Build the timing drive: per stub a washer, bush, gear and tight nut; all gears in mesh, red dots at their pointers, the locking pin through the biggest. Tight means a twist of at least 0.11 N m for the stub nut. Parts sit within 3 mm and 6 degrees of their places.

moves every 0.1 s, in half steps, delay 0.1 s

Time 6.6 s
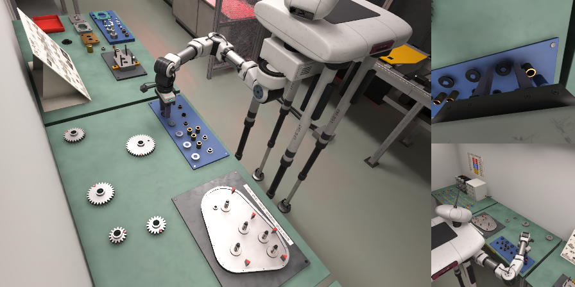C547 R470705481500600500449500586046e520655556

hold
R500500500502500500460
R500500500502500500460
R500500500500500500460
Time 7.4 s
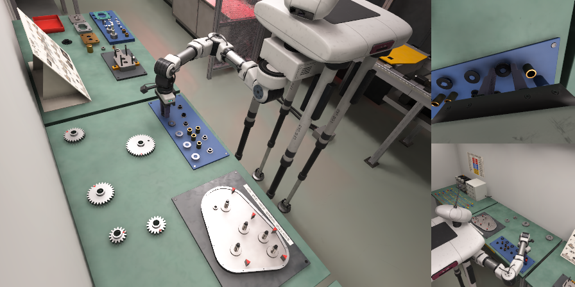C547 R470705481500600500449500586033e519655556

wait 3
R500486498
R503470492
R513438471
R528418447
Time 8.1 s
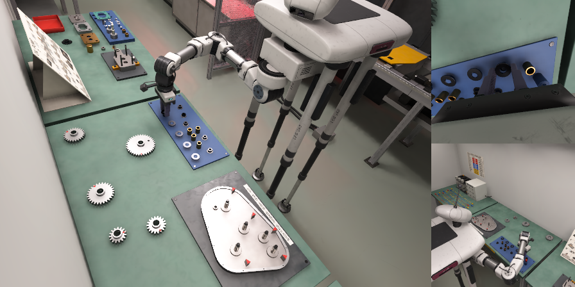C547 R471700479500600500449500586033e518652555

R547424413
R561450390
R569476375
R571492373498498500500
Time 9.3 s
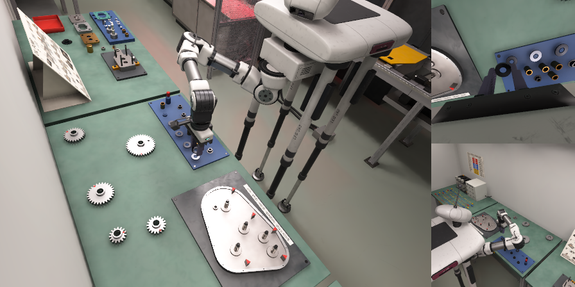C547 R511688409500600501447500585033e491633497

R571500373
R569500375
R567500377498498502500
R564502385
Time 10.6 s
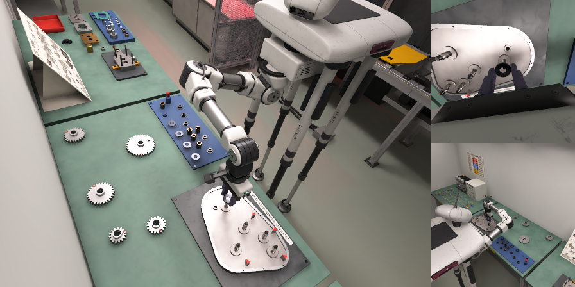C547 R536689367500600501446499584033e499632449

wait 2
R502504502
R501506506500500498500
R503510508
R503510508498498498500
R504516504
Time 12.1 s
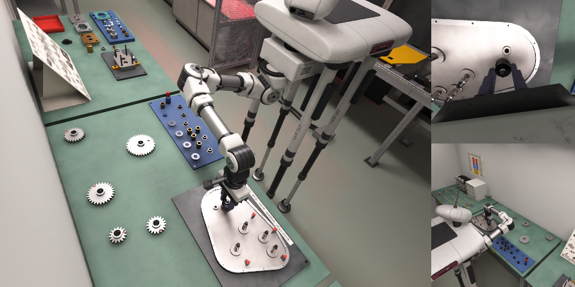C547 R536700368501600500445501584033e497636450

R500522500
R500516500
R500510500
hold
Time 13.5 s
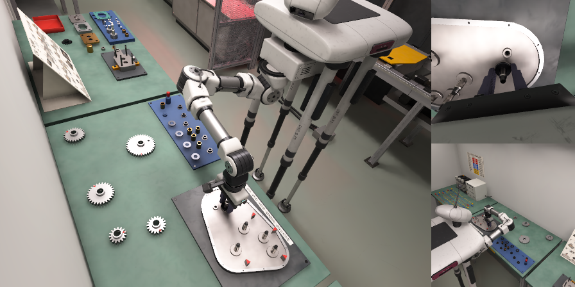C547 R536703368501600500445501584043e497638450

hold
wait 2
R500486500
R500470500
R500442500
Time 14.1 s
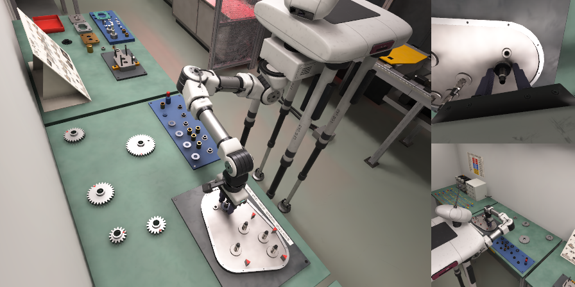C547 R536702368501600500445501584041e497637450

R498428504
R485436522
R472460547
R452484581502502500500
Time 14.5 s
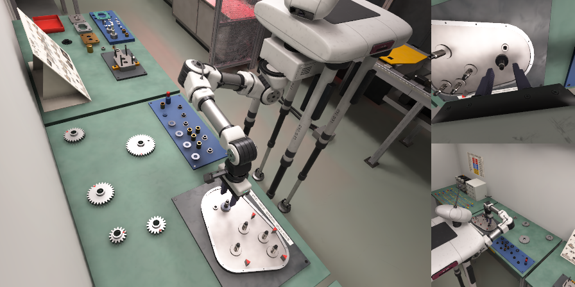C547 R535690371501600500445501584041e497631455

R439494604
R432500619
R431500623500500498505
R431500623
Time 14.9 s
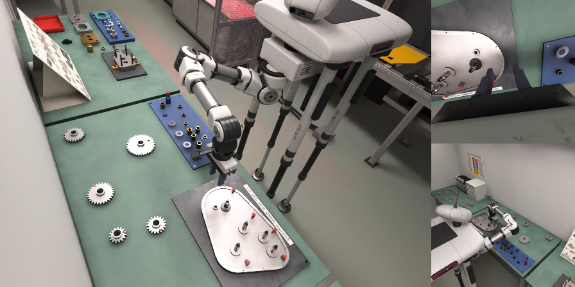C547 R523688392501600500446501584041e491632480

R429500623502502500500
R429502625502502500500
R429500625
R429500625
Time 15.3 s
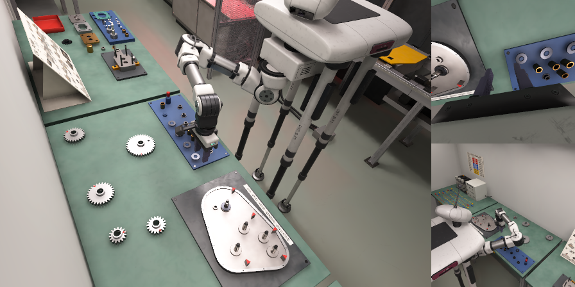C547 R508688416501600500447501584046e493635508

R429500623
R431502623502502500500
R431502623
R432502619
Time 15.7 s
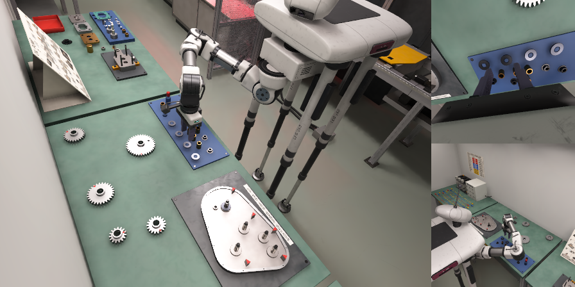C547 R494688440500600500447501585046e502641533

R437504611e556518585
R447516594
R457528575
R472540547
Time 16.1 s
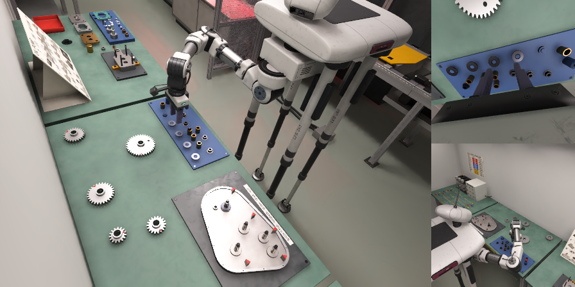C547 R483690461500600499447501585046e511645547

R485544526
R495534509
R498518504
R500508500
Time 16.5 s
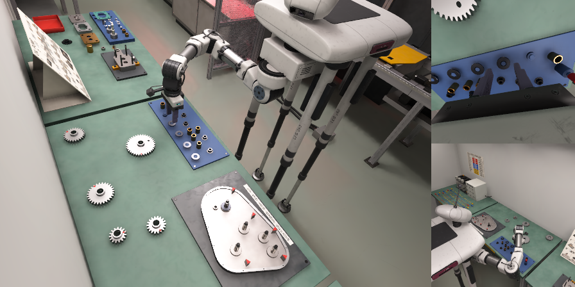C547 R479697466500600500447500585046e513649549

hold
hold
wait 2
R500504500500502500500
R502512500
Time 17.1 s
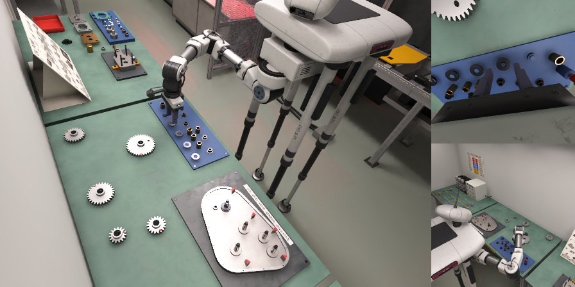C547 R480698466500600500447500585046e513649549

R502528500
R502536500
R500532500
R500522500
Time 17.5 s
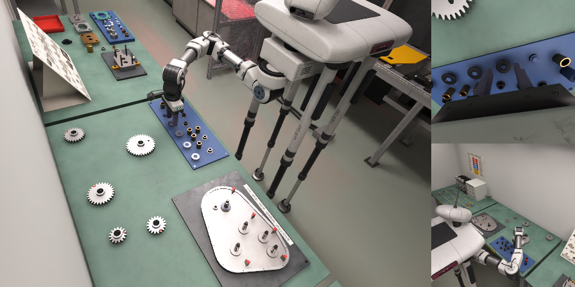C547 R480704466500600500448500585046e513652550

hold
hold
hold
R500500500500500500460
R500500500500500500460
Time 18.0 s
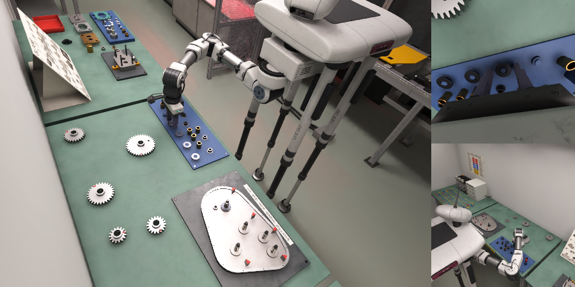C547 R480705466500600500448500585046e513653550

R500500500500500500460
R500500500500500500461
hold
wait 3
R500488498
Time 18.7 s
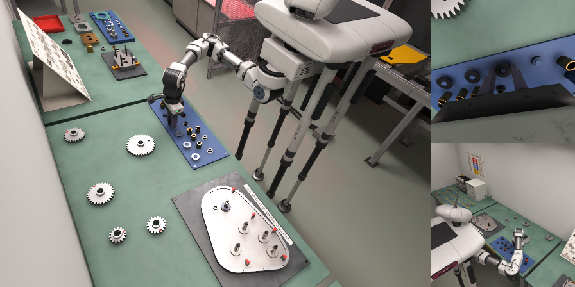C547 R480705466500600500448500585033e513653550

R503472494
R513444477
R525422455
R543424423
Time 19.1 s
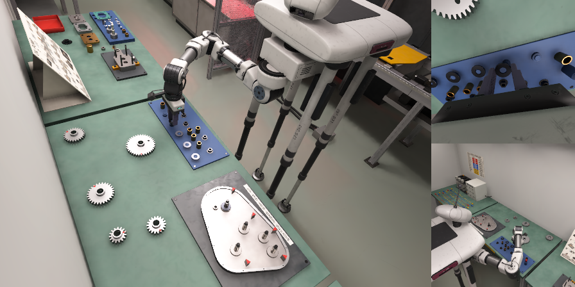C547 R482696462500600500448500586033e511647547

R558442398
R568470383498500500500
R570488381
R572500382
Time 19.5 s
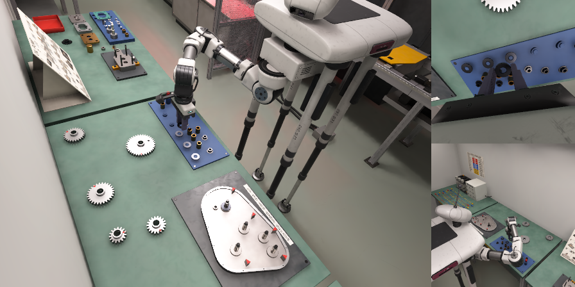C547 R495688440500600500448500586033e500639530

R570502381e455470384
R571500379
R570500381
R570500381
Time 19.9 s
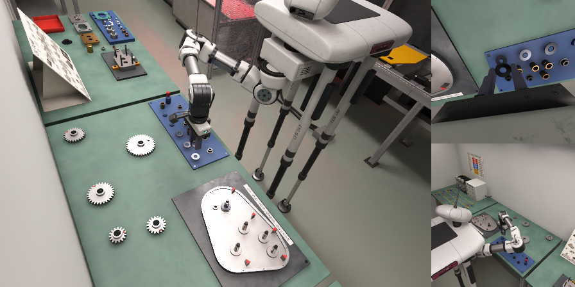C547 R509688417500600500448500586033e492634505

R570500381
R570500381
R570500381
R568500381
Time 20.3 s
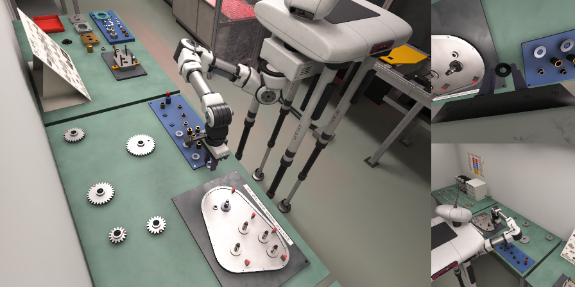C547 R524688394501600500448500586033e491631478

R568500381
R570500381498500502500
R570500383
R566500387e554500384
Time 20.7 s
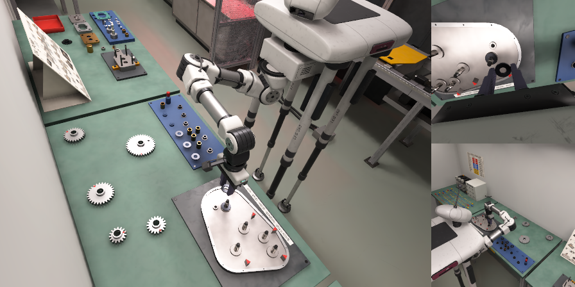C547 R538688370500600500448500585033e499631451

R561502394e559502392
R550504413
R538508432
R521510458
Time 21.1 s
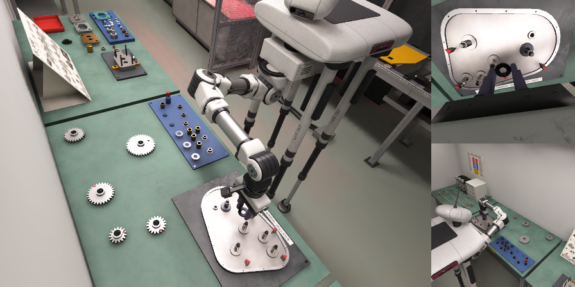C547 R548688354500600500448500586033e507631436

R511510475
hold
R500504498500498500500
hold
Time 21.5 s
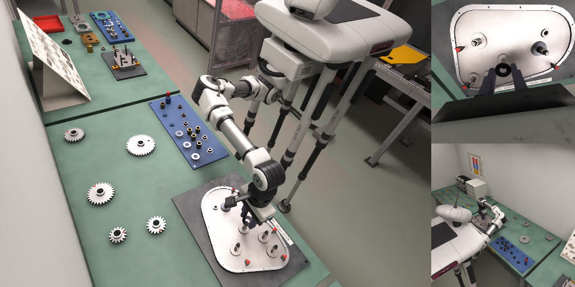C547 R551690349500600500448500585033e511633430

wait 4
R500504500
R500508502500500498500
R500516502
R500520500
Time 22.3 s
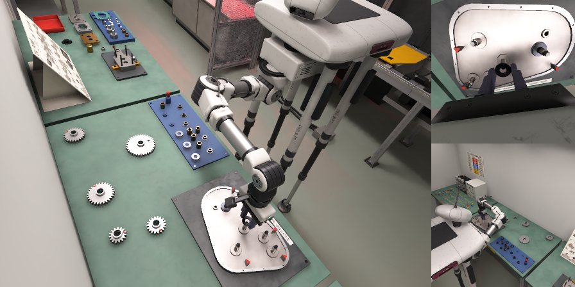C547 R550691349501600500447501585033e510634431

R500524500
R500522500
R500522500
R500522500
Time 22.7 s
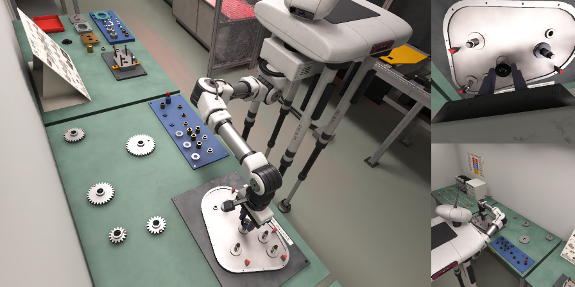C547 R551696349501600500447501585033e510636430

R500524500
R500524500
R500524500
R500522500
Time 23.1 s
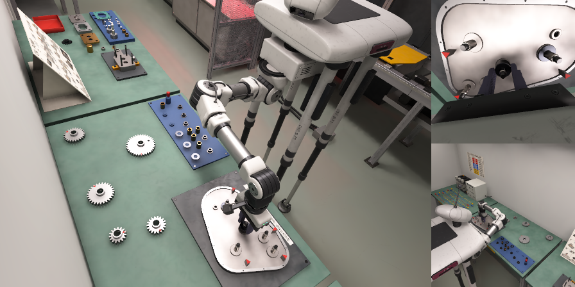C547 R551700349501600500448501585033e509638430

R500516500
R500510500
hold
hold
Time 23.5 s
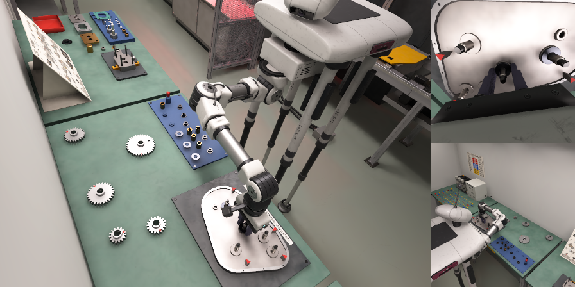C547 R551703349501600500447501585033e509639430

R500500500
R500496500
hold
R500496500
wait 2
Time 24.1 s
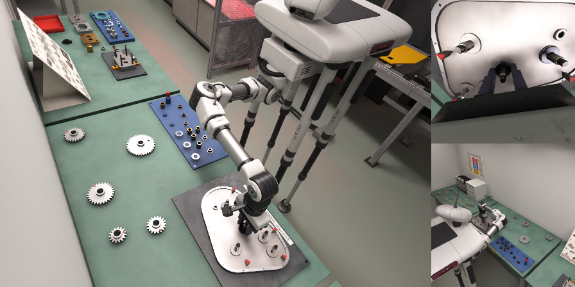C547 R551702349501600500447501585033e509639430

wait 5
R500502500
R500506500
hold
R500504500
hold
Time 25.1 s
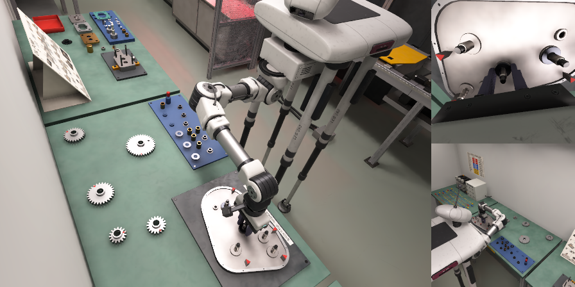C547 R551703349501600500447501585033e509639430

hold
R500502500502500500510
R500502500502500500508
hold
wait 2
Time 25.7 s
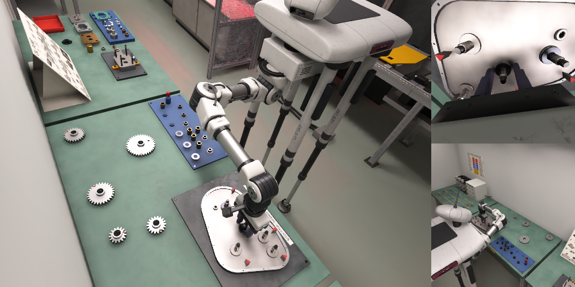C547 R551703349501600501447500585041e509640429

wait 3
R500486500
R500470500
R500442502
R497426506
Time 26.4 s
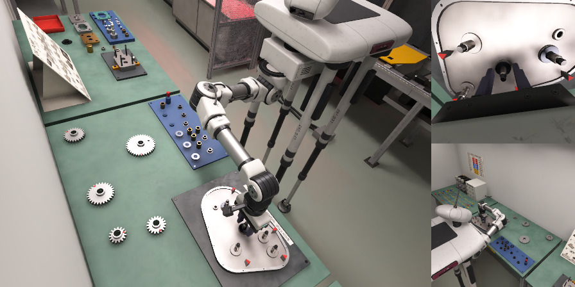C547 R551701349501600501447500585041e509638429

R485434524
R468460551500502500500
R450486583
R437496605500502500505
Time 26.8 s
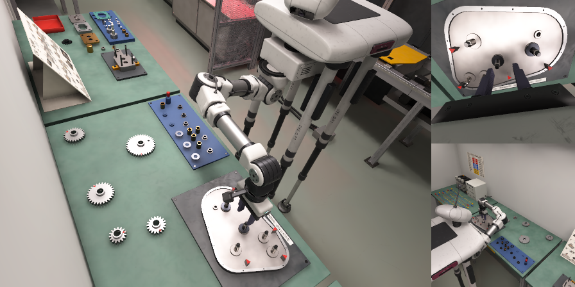C547 R548689354501600500448500585041e507632435

R429500621
R427500624
R427500624502502500500
R427500624
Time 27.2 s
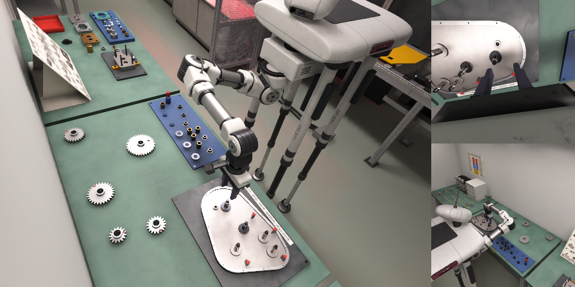C547 R532688379500600500449501586046e494630465

R427502624502502498500e479502641
R427502624
R425500624502502500500
R425500624
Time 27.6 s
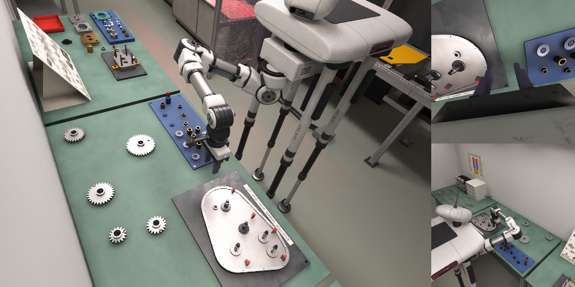C547 R520688401501600500450501586046e491631487

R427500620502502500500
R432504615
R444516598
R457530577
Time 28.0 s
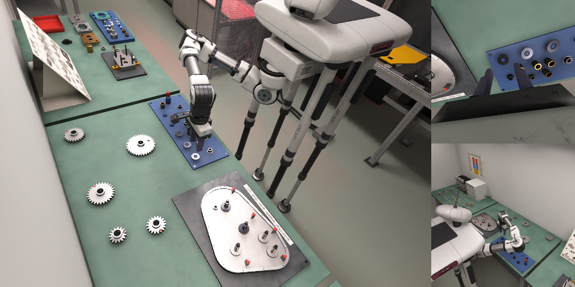C547 R505688425500600500451500587046e494635514

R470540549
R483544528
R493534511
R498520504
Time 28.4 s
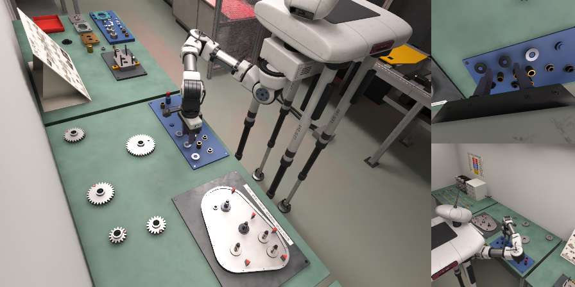C547 R498695436500600500451500587046e498641526

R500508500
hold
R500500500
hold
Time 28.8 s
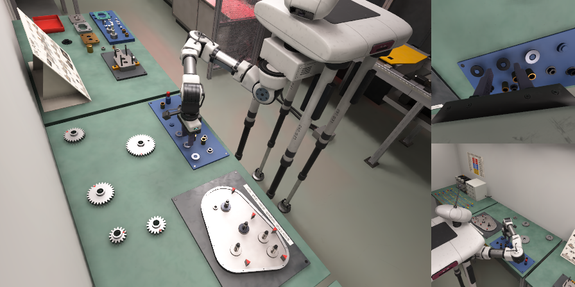C547 R498698437500600501451500587046e498642527

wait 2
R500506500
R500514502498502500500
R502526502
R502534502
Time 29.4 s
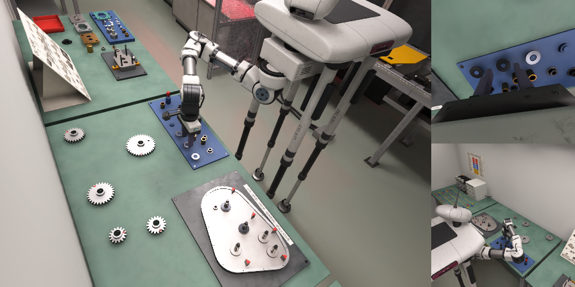C547 R498700437500600500452500587046e498643527

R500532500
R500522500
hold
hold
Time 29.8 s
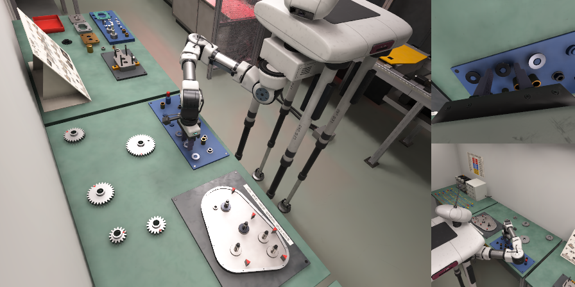C547 R498705437500600500451500587046e497646527

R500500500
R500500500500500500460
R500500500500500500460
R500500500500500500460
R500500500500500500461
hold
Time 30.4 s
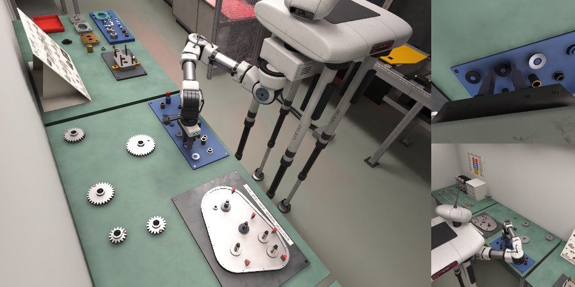C547 R498705437500600500452500587033e497646527

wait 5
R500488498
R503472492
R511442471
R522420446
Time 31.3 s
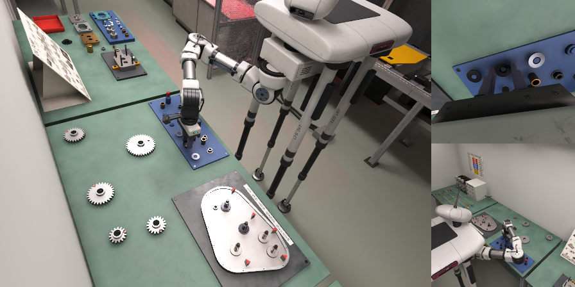C547 R499702436500600500452500587033e497643525

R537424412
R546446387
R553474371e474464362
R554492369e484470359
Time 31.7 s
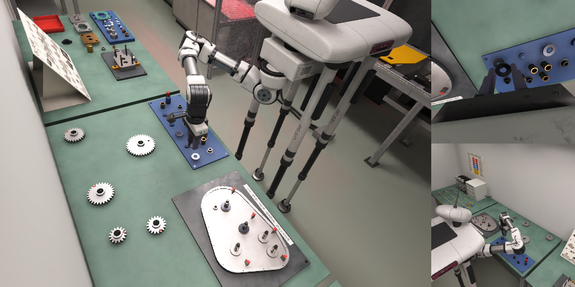C547 R506688418500600500451500587033e492634503

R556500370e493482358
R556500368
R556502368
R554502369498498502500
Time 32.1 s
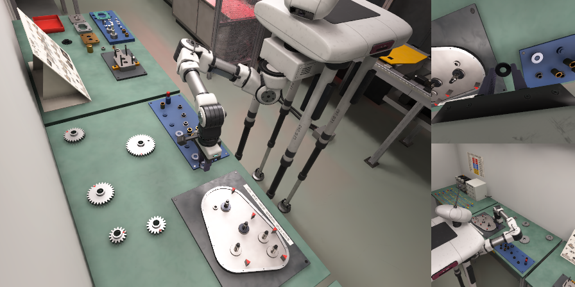C547 R518688392501600501451500587033e492631474

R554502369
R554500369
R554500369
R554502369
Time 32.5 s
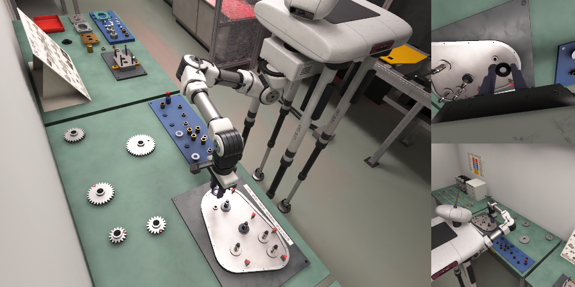C547 R529688366500600501451500587033e500633447

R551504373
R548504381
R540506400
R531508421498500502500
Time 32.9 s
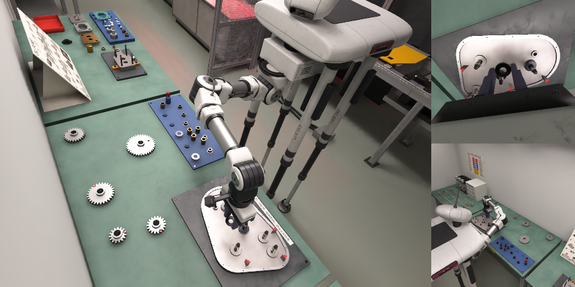C547 R538688344501600501451500587033e511635429

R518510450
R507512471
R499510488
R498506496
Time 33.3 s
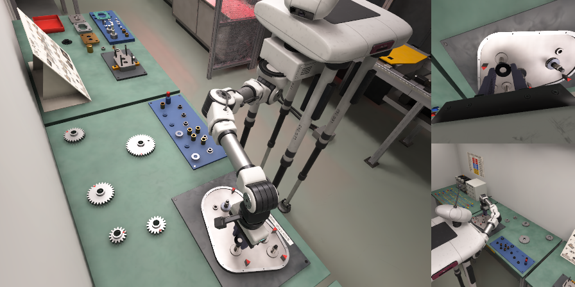C547 R543690332500600500451500587033e520638419

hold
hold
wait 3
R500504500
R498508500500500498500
